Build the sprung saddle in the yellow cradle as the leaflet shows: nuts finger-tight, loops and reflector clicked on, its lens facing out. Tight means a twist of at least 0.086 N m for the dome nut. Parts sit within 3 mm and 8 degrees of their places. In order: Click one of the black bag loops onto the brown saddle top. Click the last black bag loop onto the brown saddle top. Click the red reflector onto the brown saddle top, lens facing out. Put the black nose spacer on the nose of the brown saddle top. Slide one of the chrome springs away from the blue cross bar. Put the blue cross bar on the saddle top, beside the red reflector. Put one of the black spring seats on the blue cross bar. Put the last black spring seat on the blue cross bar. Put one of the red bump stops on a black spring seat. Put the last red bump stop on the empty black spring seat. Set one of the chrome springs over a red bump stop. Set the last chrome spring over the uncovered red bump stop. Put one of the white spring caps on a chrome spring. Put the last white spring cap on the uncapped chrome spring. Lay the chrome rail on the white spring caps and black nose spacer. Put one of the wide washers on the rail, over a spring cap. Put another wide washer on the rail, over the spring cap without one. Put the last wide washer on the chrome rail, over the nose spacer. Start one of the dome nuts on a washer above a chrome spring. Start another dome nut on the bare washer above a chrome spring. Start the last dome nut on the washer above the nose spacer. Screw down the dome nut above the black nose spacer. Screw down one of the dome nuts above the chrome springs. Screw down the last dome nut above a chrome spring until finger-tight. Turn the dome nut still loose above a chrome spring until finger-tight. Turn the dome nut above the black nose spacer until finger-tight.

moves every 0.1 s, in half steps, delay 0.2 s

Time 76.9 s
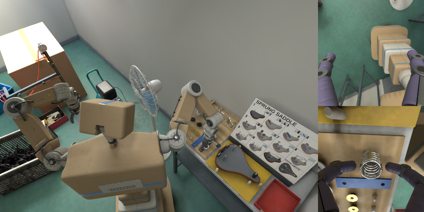C550 R557794401500600500424500435047t500468630i500531631e530691432 L366736423500600500599500513126t500575646i500426647e325662389

hold
Ri500495500
Rt500506500i500495500
Ri500495500
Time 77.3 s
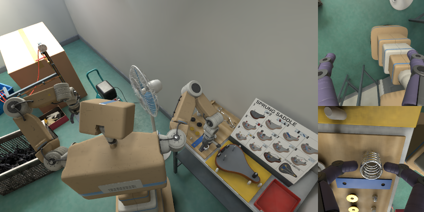C550 R557795401500600500424500435040t500471630i500527631e530691432 L366736423500600500599500513126t500575646i500426647e325662389

Ri500495500
Rt500500499i500499500
Ri500497498
hold
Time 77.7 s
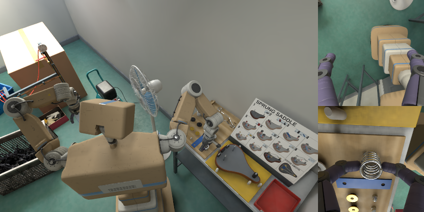C550 R557795401500600500424500435032t500475630i500524631e530691432 L366736423500600500599500513126t500575646i500426647e325662389

Rt500502499i500496498
Ri500497499
hold
Rt500502500
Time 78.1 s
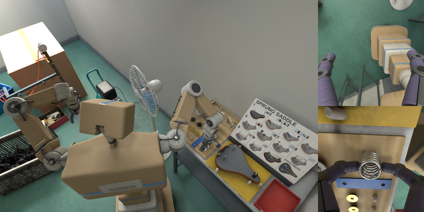C550 R557795401500600500424500435031t500475630i500522630e530691432 L366736423500600500599500513126t500575646i500426647e325662389

R498494498
R498492498
R498490498
R500488496
R500486496
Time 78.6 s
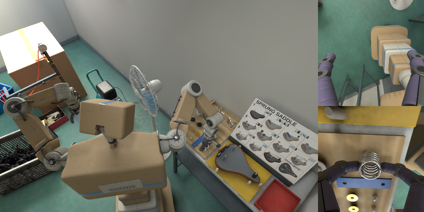C550 R557794401500600500424500435031t500475630i500523630e530691432 L366736423500600500599500513126t500575646i500426647e325662389

R498488498
R498492498
hold
R500496498
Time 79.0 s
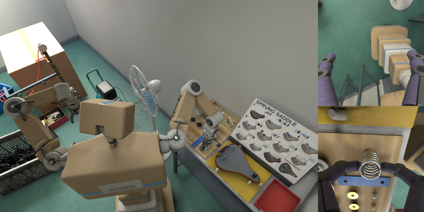C550 R557792401500600500424500435031t500475630i500523630e529689432 L366736423500600500599500513126t500575646i500426647e325662389

hold
R506496502500504500500
R521498509500512500500
R537498515500522500500
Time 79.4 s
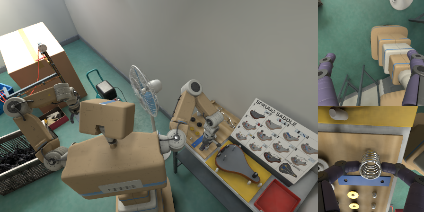C550 R557792401500600500424500435031t500475630i500523630e529689432 L366736423500600500599500513126t500575646i500426647e325662389

R548498521500528500500
R546498521500526500500
R537500515500520498500
R523504508502514498500
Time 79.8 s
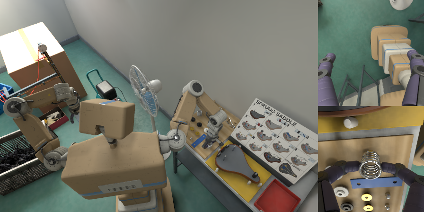C550 R564792404499600500416499447031t500475630i500523630e532689431 L366736423500600500599500513126t500575646i500426647e325662389

R508508503
R500506498
hold
R498498498
